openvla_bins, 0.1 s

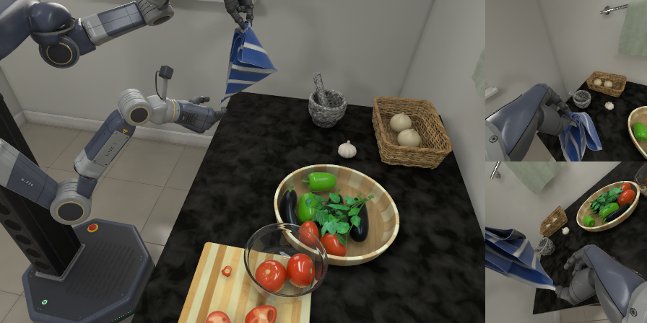R -78 -159 965, 34 -39 86, 85 52 -10, 24, tips 15 20 124, 15 74 126, 6 43 74, -10 40 66, -22 39 60. L 10 -358 896, 38 80 46, -69 58 -43, 0, tips 10 -39 123, 17 -53 125, 7 -45 63, -10 -43 56, -22 -41 51. Camera 734, 1 -73 -68

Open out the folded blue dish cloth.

128 128 128 128 128 128 64 128 128 128 128 128 128 128 128 128 128 128 128 128 128 128 128 128 128 128 128 128 0 128 128 128 128 128 128 128 128 128 128 128 128 128 128 128
